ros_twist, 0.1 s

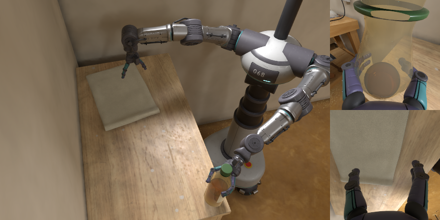R 354 -452 994, 0 0 -100, -91 42 0, 83, tips 0 -50 96, 8 49 97, -8 49 97. L 627 36 988, 93 -23 -27, -24 -97 0, 46, tips 0 29 95, 8 -28 96, -8 -30 97. Camera 1003 78 1790, -54 -32 -78, -51 86 0

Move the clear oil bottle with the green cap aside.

right_twist: {linear: {x: 0.000, y: 0.000, z: 0.000}, angular: {x: 0.00, y: 0.00, z: 0.00}}
right_gripper: {position: 0.083}
right_thumb: {thumb_x: 0.000, thumb_y: 0.000, thumb_z: 0.000}
right_index: {index_x: 0.000, index_y: 0.000, index_z: 0.000}
right_middle: {middle_x: 0.000, middle_y: 0.000, middle_z: 0.000}
left_twist: {linear: {x: -0.003, y: 0.005, z: -0.015}, angular: {x: 0.00, y: 0.00, z: 0.00}}
left_gripper: {position: 0.031}
left_thumb: {thumb_x: 0.000, thumb_y: 0.000, thumb_z: 0.000}
left_index: {index_x: 0.000, index_y: 0.000, index_z: 0.000}
left_middle: {middle_x: 0.000, middle_y: 0.000, middle_z: 0.000}
